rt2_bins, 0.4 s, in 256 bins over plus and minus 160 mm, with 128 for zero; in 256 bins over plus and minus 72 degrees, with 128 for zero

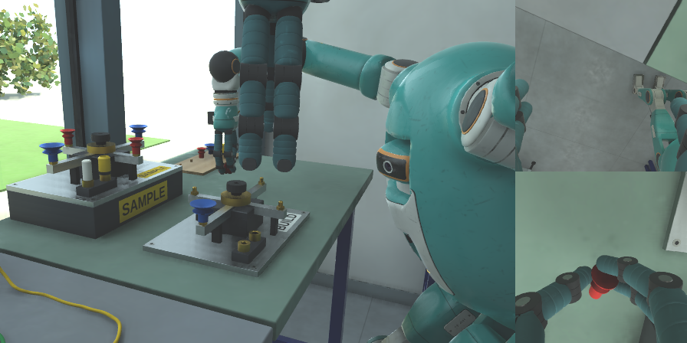R 488 -199 882, -6 3 -100, 20 98 2, 9, tips 0 -16 146, 12 4 145, -12 17 147. L 392 465 1088, 0 0 -100, 0 -100 0, 126, tips 0 75 145, 12 -74 147, -12 -74 147. Base. Camera 390 826 1150, 3 -96 -26, -100 -4 3

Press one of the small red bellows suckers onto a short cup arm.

0 123 111 129 136 144 156 255 128 131 126 128 126 127 128 126 127 128 128 128 128 128 128 0 128 128 128 128 128 128 128 128 128 128 128 128
